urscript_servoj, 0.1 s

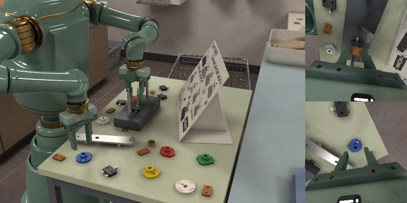R joints 105 82 -117 132 -129 88 -128, 336 -348 67, 0 0 -100, -44 -90 0, 48. L joints 87 7 -88 97 116 -112 33, 411 -35 104, 0 0 -100, 100 -6 0, 39. Torso joints 308. Base. Camera 814 -1149 662, -26 86 -44, 96 29 0
servoj([1.8261, 1.4254, -2.0443, 2.3019, -2.2600, 1.5364, -2.2255]) # right
rq_move(143) # right
servoj([1.5225, 0.1297, -1.5352, 1.6970, 2.0209, -1.9582, 0.5728]) # left
rq_move(163) # left
set_torso([0.308])
set_base([0.000, 0.000, 0.0000])

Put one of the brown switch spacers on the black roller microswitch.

servoj([1.8261, 1.4239, -2.0442, 2.3011, -2.2596, 1.5366, -2.2249]) # right
servoj([1.5092, 0.1282, -1.5405, 1.6896, 2.0031, -1.9531, 0.5656]) # left
rq_move(189) # left
set_base([0.000, 0.000, 0.0001])
